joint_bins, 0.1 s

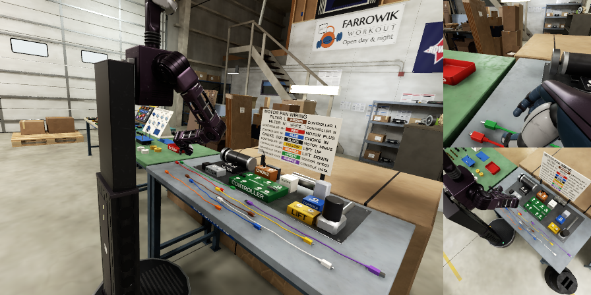R joints 41 9 -109 96 -17 -59 139, 324 181 92, 0 64 -77, 100 0 0, 15, tips 12 21 104, 13 60 105, 5 36 62, -8 34 56, -18 33 49. Torso joints 898. Base. Camera -332 -933 463, 64 73 -24, 77 -64 8

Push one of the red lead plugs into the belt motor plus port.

122 117 130 107 125 137 130 18 127 123 130 127 133 130 128 128 130 128 128 129 128 128 129 128 128 128 128
